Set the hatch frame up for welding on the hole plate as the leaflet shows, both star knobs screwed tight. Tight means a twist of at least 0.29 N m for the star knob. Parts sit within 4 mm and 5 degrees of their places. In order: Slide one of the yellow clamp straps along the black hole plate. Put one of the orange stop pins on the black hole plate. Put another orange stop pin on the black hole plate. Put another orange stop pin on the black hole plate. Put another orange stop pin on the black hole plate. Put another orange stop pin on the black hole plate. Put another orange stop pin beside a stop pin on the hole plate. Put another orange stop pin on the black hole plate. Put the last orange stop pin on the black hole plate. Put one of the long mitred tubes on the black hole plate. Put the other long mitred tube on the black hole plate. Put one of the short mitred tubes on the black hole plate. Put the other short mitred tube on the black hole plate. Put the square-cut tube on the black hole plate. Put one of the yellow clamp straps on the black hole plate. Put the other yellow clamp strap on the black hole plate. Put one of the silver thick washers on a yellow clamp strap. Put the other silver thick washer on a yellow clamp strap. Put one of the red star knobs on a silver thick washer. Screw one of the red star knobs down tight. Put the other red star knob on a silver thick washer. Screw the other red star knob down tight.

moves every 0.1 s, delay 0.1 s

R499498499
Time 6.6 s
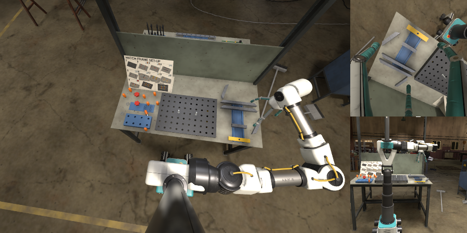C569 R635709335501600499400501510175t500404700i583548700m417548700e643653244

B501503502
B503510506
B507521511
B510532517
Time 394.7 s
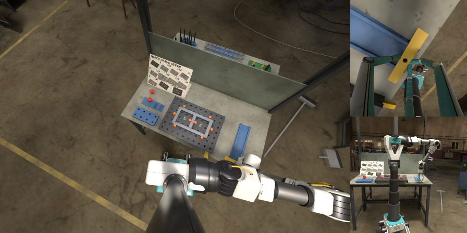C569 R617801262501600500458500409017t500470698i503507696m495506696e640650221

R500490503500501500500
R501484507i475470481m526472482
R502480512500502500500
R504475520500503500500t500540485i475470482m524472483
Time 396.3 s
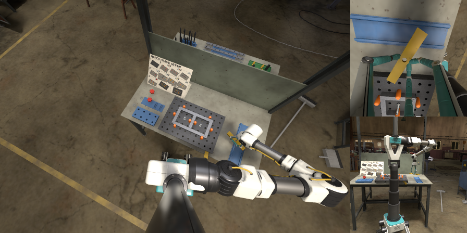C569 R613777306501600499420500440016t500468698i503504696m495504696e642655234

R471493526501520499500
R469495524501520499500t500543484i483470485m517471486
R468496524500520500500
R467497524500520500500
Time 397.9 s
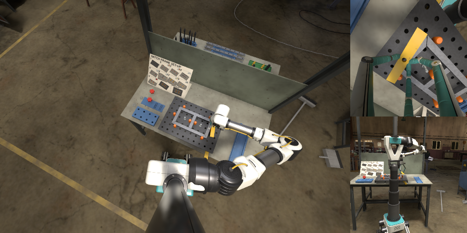C569 R570775335501600497403502523016t500468698i503504697m495503696e634676274

R461499512500513500500
R465500510500511500500
R470501509500508500500
R474503508500505500500
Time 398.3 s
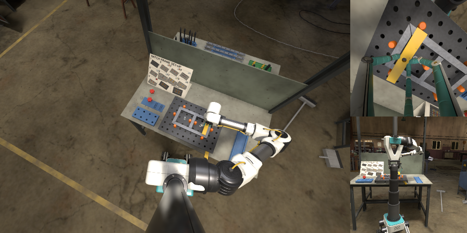C569 R558775339501600497407502537016t500468698i503504697m495503696e628681284

R478504506t500544483i485470486m517472487
R483505505
R486504504
hold
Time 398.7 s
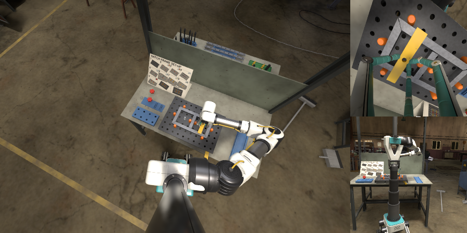C569 R552777341501600497408502540016t500468698i503504697m495504697e624685290

hold
R498498500500501499500
hold
hold
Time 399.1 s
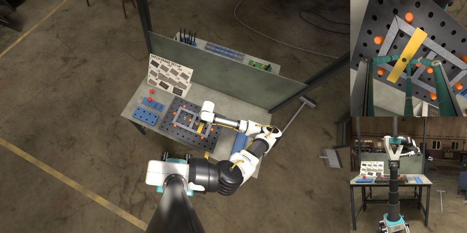C569 R550778342501600497409502540016t500468698i503504697m495504697e622686291

hold
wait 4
R499497498
hold
hold
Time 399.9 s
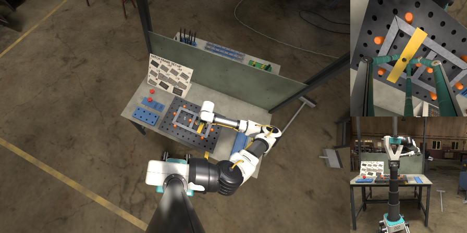C569 R550778342501600497409502541016t500468698i503504697m495504697e622686291

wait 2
R498498500
R498498500500499500500
R497499500500499501500
R497500500
R497501500
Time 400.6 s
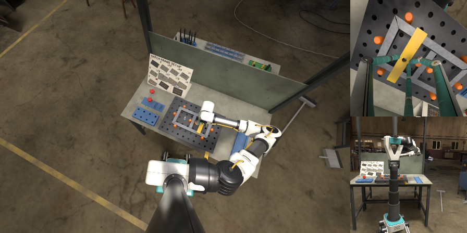C569 R550778342501600497408502540016t500468698i503504697m495504697e622686291

R497501500
hold
R498499499501500500500
hold
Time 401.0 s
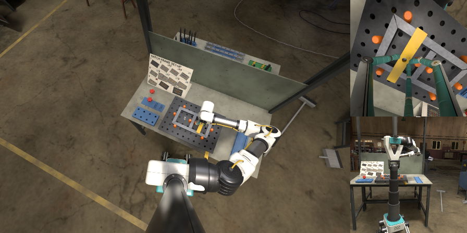C569 R550779342500600497408501540016t500468698i503504697m495504697e622686291

hold
R499498499500500500500
hold
hold
hold
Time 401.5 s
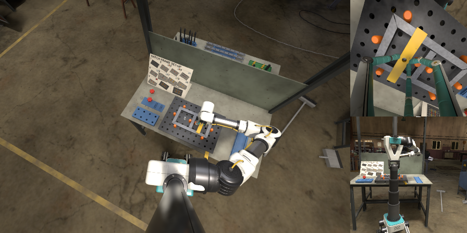C569 R549779342500600498408501540016t500468698i503504697m495504697e622687291

hold
R499498499
R499499499
hold
R499500499
R498500499
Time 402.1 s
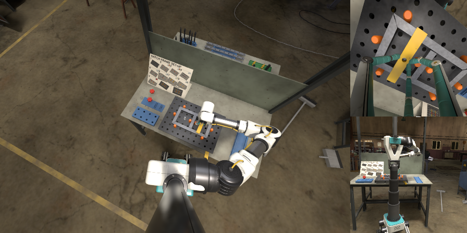C569 R550780342500600498408501540016t500468698i503504697m495504697e622687291

R498500499
R499500499
R499501499
R499502499
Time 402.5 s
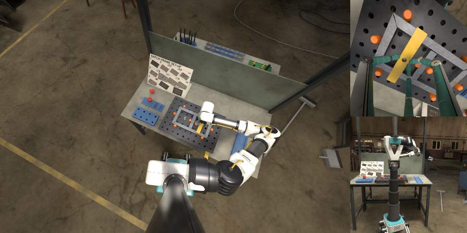C569 R549780343500600498408501540016t500468698i503504697m495504697e622687291

R499502499
R499503499
R499503499
R499504499
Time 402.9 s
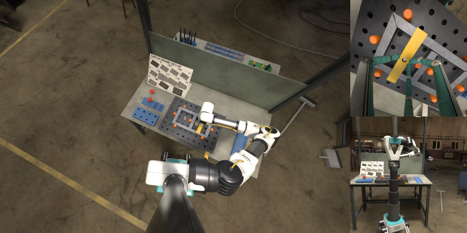C569 R550782342500600497408501540016t500468698i503504697m495504697e622688291

R499504500
R499505500
R499504500
R499503500
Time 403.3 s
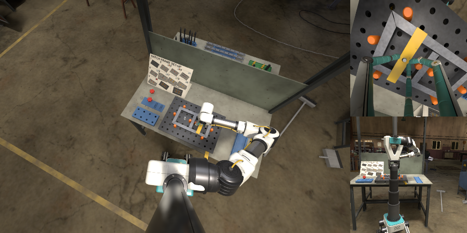C569 R550784343500600497408501540016t500468698i503504697m495504697e621689291

R499503500
R499503500
R500502500
R500501500
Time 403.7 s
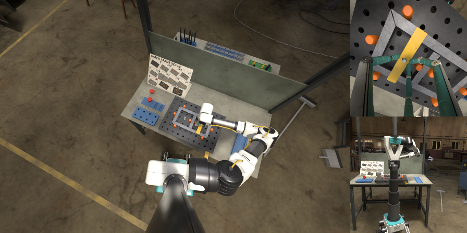C569 R550786343500600497408501540016t500468698i504503697m495503697e621689291

R499501500
hold
hold
hold
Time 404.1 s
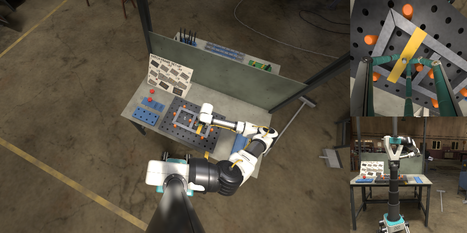C569 R550787343500600497408501540016t500467698i504503697m495503696e621690291

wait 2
R499499499
R499500499t500535489i484484491m516485491
R500500499t500512497i496492497m504493497
R501500498t500499500i501500500m499500500
R502500497t500498500
R503500496t500498500i502500500m498500500
R503500496t500498500m498500500
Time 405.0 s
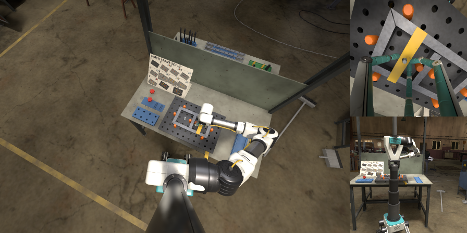C569 R550787343500600498408501540022t500465698i505506697m494506697e622690290

Rt500494500i508502500m492502500
Rt500493501i518506501m482507502
R501500498t500496501i527510501m474510502
Rt500500501i525509501m476509501
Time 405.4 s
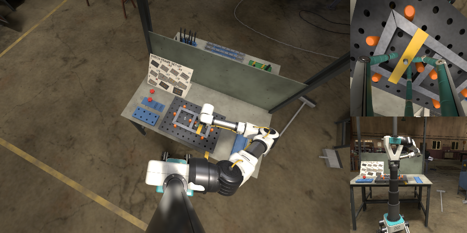C569 R551787342500600498408501540049t500458699i522513698m477513699e622690290

Rt500503501i511505501m492504501
Rt500503501i499500501m502500501
Rt500504500i494498501m506498501
Rt500504500
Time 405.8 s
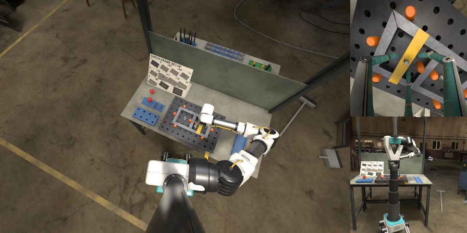C569 R551787342500600497408501540061t500461700i532517699m469517700e622690290

Rt500504500
R498498499i500501500m499501500
R498492499
R499484500t500499500i502501500m498502500e504489501
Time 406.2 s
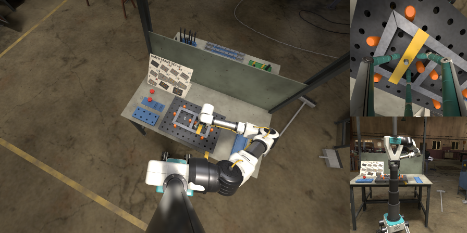C569 R551787342500600497408501540054t500466700i529517700m471516700e622690290

R502474498t500498500i502501500m498501500
R507469496
R519469489
R532474483
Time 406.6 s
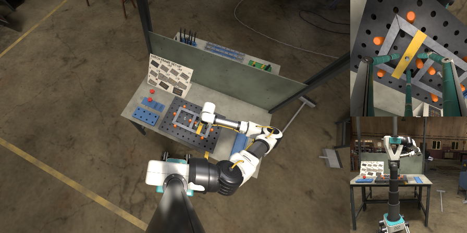C569 R553778341500600498408501540058t500464700i531518700m469518700e625685288

R544481478500499500500
R550488476500498500500
R553495474500497500500
R554499472500497500500
